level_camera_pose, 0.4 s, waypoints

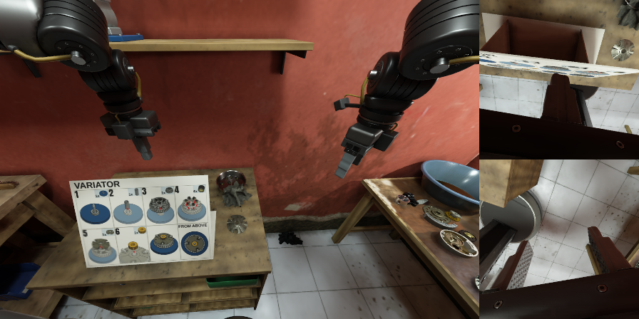R 280 270 308, 0 100 0, 80 0 60, 70. L -259 270 356, 0 100 0, 100 0 -4, 0. Base. Camera 622, 0 63 78, 100 0 0
R570568327500600500580500560070 L435568339500600500600500496000 B500500500

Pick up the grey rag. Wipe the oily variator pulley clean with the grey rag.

R570568327500600500579500561070 L435568339500600500600500497000 B500500437
